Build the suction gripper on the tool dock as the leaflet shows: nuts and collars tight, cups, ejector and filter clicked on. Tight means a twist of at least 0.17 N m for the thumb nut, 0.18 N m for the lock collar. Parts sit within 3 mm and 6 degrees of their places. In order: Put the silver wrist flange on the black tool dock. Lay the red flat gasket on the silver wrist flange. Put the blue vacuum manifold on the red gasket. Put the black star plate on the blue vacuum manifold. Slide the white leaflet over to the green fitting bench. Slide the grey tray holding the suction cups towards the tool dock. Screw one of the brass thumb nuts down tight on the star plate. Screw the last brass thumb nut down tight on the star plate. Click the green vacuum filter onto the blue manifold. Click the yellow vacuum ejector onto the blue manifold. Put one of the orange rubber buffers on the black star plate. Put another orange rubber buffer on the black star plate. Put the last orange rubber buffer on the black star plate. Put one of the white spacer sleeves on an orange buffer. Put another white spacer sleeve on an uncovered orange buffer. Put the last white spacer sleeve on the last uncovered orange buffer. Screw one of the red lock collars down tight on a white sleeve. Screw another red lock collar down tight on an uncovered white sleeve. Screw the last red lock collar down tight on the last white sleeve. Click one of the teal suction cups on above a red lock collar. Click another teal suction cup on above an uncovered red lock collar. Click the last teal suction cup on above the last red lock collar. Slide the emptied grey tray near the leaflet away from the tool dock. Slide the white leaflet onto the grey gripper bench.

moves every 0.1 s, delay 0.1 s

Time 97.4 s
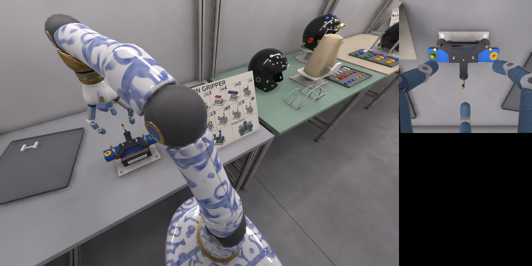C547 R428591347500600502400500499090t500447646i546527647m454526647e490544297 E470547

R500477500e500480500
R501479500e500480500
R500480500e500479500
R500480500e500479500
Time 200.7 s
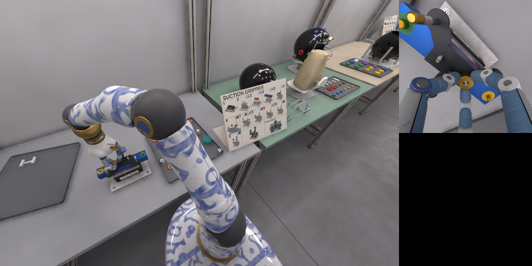C547 R410640337499600501426500433019t500483646i517508646m486508647e480550306 E470547

R500500500500493500500t500499500i502502500m498501500
R501500500500474500500t500498499i502502500m497502500
R500500500500455500500i502502500
R500500500500446500500t500498499m498502500e503501506
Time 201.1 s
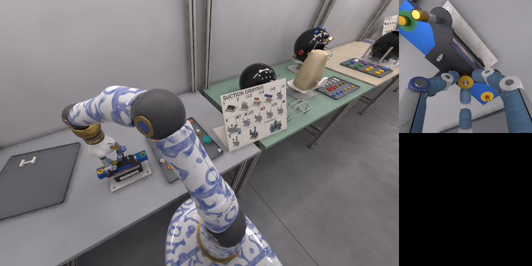C547 R410640337499600501439500421023t500481647i519509646m484509647e481550307 E470547

R500500500500445500500t500499500m499501500
R500500500500445500500
R501500501500449500500t500501501i497500500m502498500
R501500501500467500500t500503501i496499500m504497500
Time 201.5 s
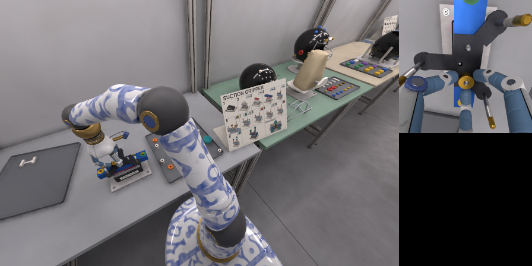C547 R409640337499600500516500401027t500479646i520510646m482511647e482551311 E470547

R500500500500488500500t500504501i496499500
R500500500500499500500t500505500i496498500m499500500
R500500500500506500500t500505500i500501500
R500500500500526500500t500506500
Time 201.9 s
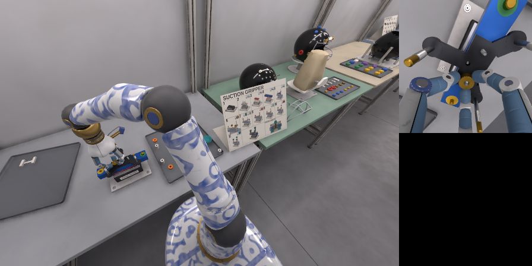C547 R409640337499600499544500410021t500483647i517510647m484509647e483551312 E470547

R500500499500545500500t500503498i495497497m507496497
R500500499500553500500t500505497i491495496m510495496
R500500499500555500500t500506496i489494495m510495496
R500500500500556500500t500508496i488494495m509495496
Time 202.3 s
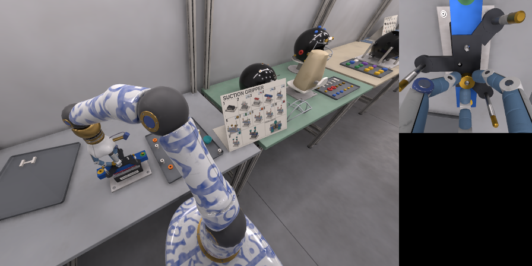C547 R409640337499600500489500401019t500484647i518509646m485508646e482551309 E470547

R500500499500552500500t500509496i487494495m509495496
R500500499500531500500t500510495i486494494m510494495
R500500499500511500500t500511495i485493494m511494495
Ri485493493m513494494
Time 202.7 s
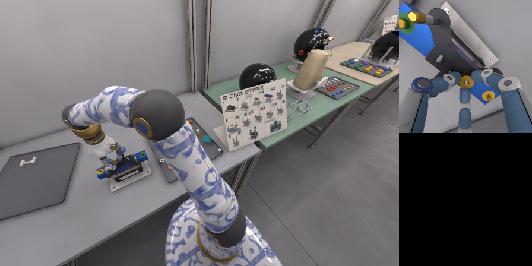C547 R410640337499600501428500431018t500484647i517509647m486507646e480550306 E470547

hold
Rt500509496i489494494m510495495
R499500499500501500500t500503499i496498499m503498499
Rt500499500i501500500m499500500
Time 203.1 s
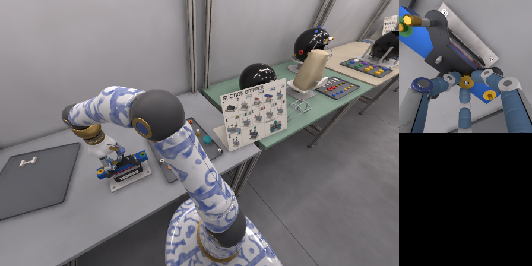C547 R410640337499600501427500432018t500484647i517509647m486507646e480550306 E470547

R499499499500499500500t500499500i501501500m499501500
R500500500500492500500t500499500i501502500m498502500
R500500500500473500500t500499499i502502500m498502500
R500500500500455500500t500497499i503502500m497502500
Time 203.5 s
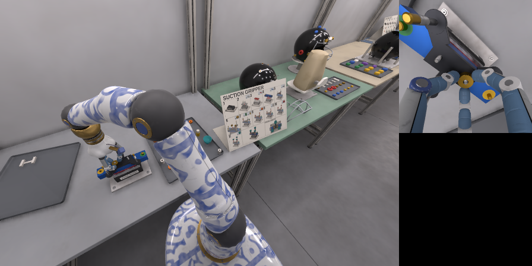C547 R410640337499600501429500429022t500481647i518509647m484508646e480550306 E470547

R500500500500447500500i502501500
R500500500500445500500t500497500i500500499
R500500501500445500500i499500500
R500500501500449500500t500503500i497499500m502500500
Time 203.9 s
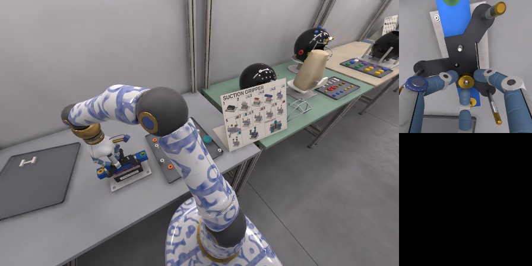C547 R409640337499600500496500400028t500478646i520511647m482510646e482551310 E470547

R500499500500468500500t500505500i496498500m504499500
R500499500500489500500t500505500i495498500
R500500500500499500500t500505500i499500500m504498500
R500500500500506500500t500505500m500501500
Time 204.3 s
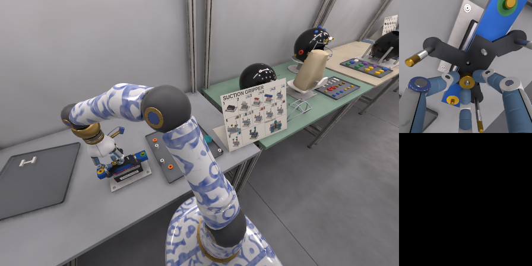C547 R409640337499600500544500410022t500482647i518510647m484509646e483552313 E470547

R500500500500525500500t500505500
R500500500500545500500t500503498i492496497m505497497
R500500499500553500500t500506496i488493494m510493495
R500499499500555500500t500509494i483491492m514491493
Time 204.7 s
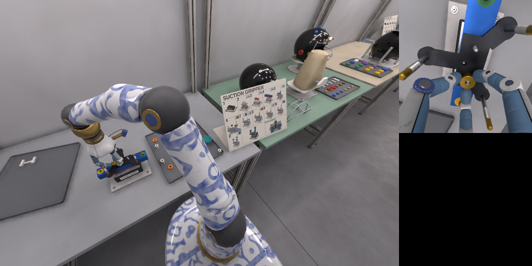C547 R409640337499600500510500400020t500485647i518510647m485510646e482551311 E470547

R500499499500555500500t500510495i483494492m512493494
R500499499500552500500t500508497i487496495m509496496
R499499499500533500500t500503499i496499499m503499499
R499499499500513500500t500499500i501501500m500501500
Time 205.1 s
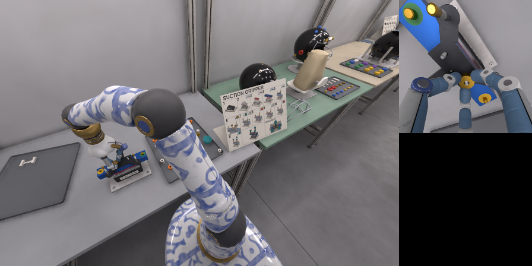C547 R410640337499600501434500425018t500484646i517507646m486507646e480550307 E470547

R499500499500501500500i501501500m499501500
R499500499500492500500t500499500i502502500m498502500
R500500500500474500500t500499500i502502500m498502500
R500500500500455501500t500498499i503502500m497502500
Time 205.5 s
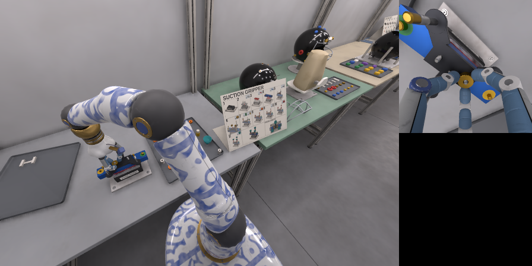C547 R410640337500600501429501429022t500481647i519508647m485508646e480550306 E470547

R500500500500446501500i501501500m498501500
R500500499500445500500
R500500499500445500500t500499500i499500500e502502507
R500500500500449500500t500502501i496500500m501500501
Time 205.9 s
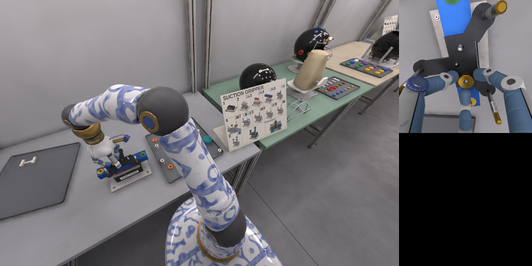C547 R409640337498600500496500400027t500479646i521510647m482510646e482551310 E470547

R500500501500467500500t500504501i494499500m503498501
Rt500505500
Rt500506500i500500499m505497500
R500500500500506500500t500506500m503499500
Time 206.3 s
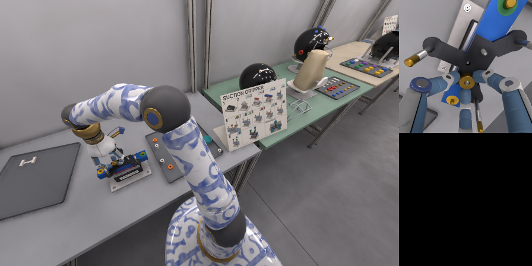C547 R409640337499600499544500410022t500483647i518511647m484509647e483551312 E470547

R500500500500525500500t500503499i495497498m504498498
R501501500500545500500t500506496i488493495m508495495
R502501500500554500500t500509494i483491493m513492492
R501500500500555500500t500511494i483492492m513492492
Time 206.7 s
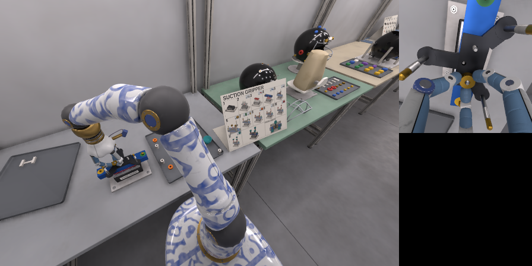C547 R409640337498600500499500400018t500484647i518509646m486508646e482551309 E470547

R500500499500556500500i484493493
R500499499500552500500t500508496i488495495m510495495
R499499499500533500500t500503499i496498499m503499499
R499499499500513500500t500499500i501500500m500501500
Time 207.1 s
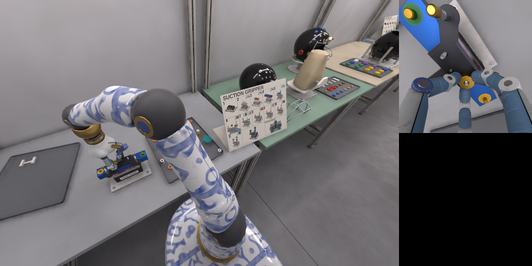C547 R410640337499600501434500425018t500484646i517509646m486507646e480550306 E470547

R499499500500501500500t500499500i501501500m499501500
R499499500500492500500t500499500i501502500m498501500
R500500500500473500500t500499499i502502500m498502500
R500500500500455500500t500498499i503502500m497502500
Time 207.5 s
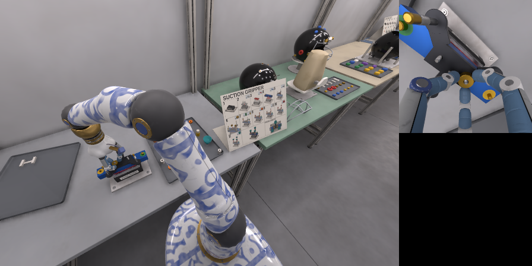C547 R410640337499600501429500429022t500481647i519510647m485508646e480550306 E470547

R500500500500447500500t500498499i502501500
R500500500500445500500t500498500i500500499m498501500
R500500500500445500500t500498500i499500500m498501500
R500500500500449500500t500502500i497499500m502499500
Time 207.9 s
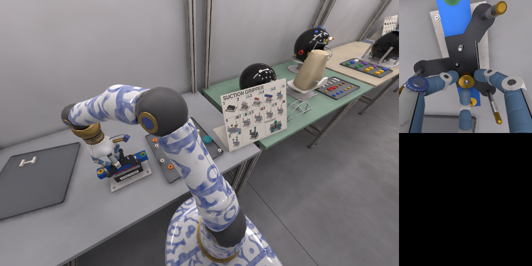C547 R409640337499600500496500400027t500479646i521511647m482510646e482551310 E470547

R500500500500468500500t500505500i496498500m504498500
R501500500500489500500i495498500
R500500500500499500500t500504500i499500500m504498500
R500500500500506500500t500505500m502499500
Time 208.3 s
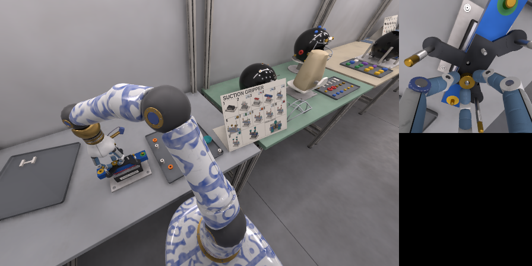C547 R409640337499600500544500410022t500482646i518510647m484509647e483552312 E470547

R500500500500525500500t500502499i495497498m504498498
R500500500500545500500t500505497i489494495m509495495
R500500499500554500500t500507496i487493494m510493494
R500500500500555500500t500508495i486494493m510493494
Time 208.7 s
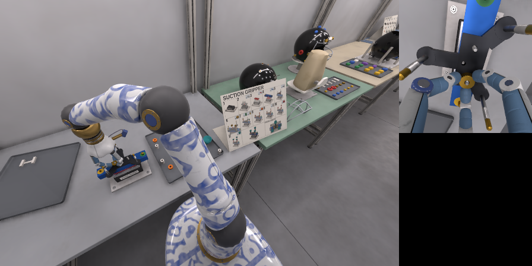C547 R409640337499600500499500400019t500484646i518509647m486508646e482551309 E470547

R500499500500555500500t500510495i485494493m511493494
R500499500500551500500
R500499499500533500500
Ri487494493m510494494
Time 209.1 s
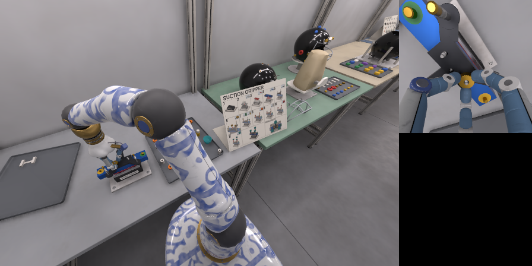C547 R410640337499600501434500425015t500485645i516508646m488507645e480550307 E470547

Ri488494494
hold
R500499500500500500500t500507497i491495496m508496496
R500499500500501500500t500502499i497498499m503499499
R500499500500502500500t500499500i500501500m499500500
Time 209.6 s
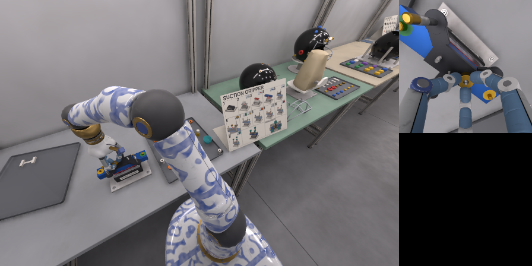C547 R410640337499600501427500432014t500485645i515508646m488507645e480550306 E470547

R500499499500499500500t500499500i501501500m499501500
R500500499500493500500t500498500m498501500
R500500500500474500500t500498500i502501500m498501500
R500500500500455500500m498501500
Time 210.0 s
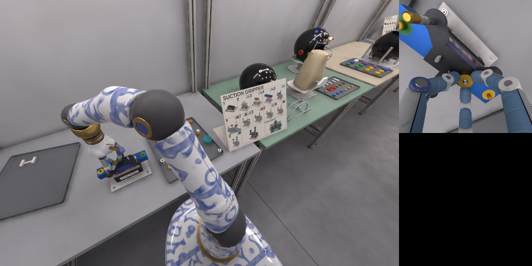C547 R410640337499600501429500430019t500482646i517509646m487508645e480550306 E470547

R500500500500447500500
R500500500500446500500i501501499
R500500500500445501500
R501500500500448501500t500502500i500501500m500500501
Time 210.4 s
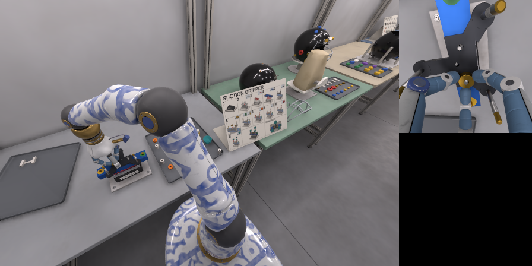C547 R409640337499600500495500400023t500481646i519510646m485509645e482551310 E470547

R501499500500468500500t500504501i501501501m502499502e501501503
R500499500500488500500m498501501
R500500500500499500500t500499500m501500500
R500500500500507500500t500502498i495497498m505497497
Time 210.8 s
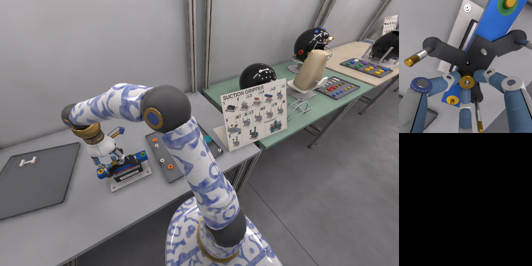C547 R409640337498600500544500410023t500483647i520511647m484509647e483551312 E470547

R500500500500526500500t500504497i493496497m507496496
R500500500500545500500t500505498m507496497
R501500500500553500500i494497498
R500499500500554500500t500506498i492498497m507495497
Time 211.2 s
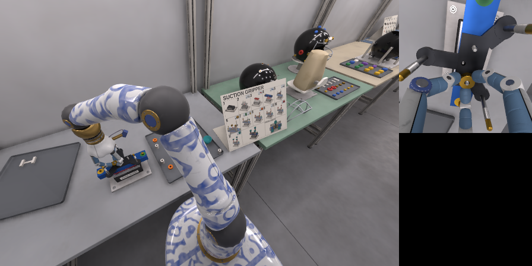C547 R409640337498600500509500400019t500484646i518509646m486508646e482551310 E470547

R500499500500555500500t500507497i490499497m508494496
R500500499500551500500t500506498i492499498m506495497
R500500499500534500500t500502499i497500499m502498499
R500499499500513500500t500499500i500501500m499500500
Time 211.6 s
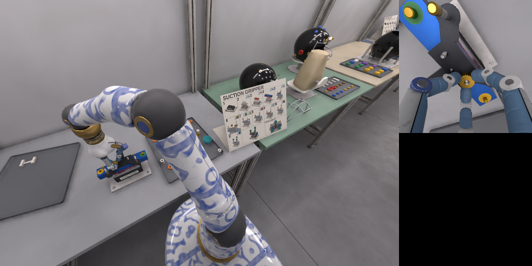C547 R410640337499600501434500425018t500484646i519507646m487508646e480550306 E470547

R499499499500501500500t500499500i501502500m498501500
R499500499500493500500t500498500i501502500m497501500
R500500500500474500500i502502500
R500500500500455500500t500499499m498501500
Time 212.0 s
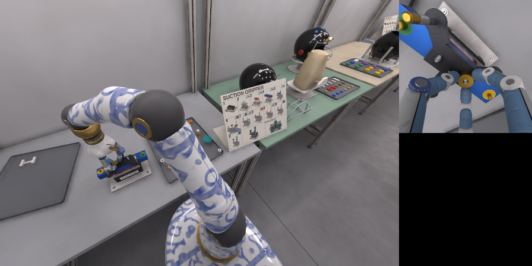C547 R410640337499600502429500430023t500481647i520508646m485509646e480550306 E470547

R500500500500447500500i500500499
R500500500500445500500i498499500
R501500500500445500500t500498500i498500500m498501500
R501500500500449500500t500501501i499502501m501499501
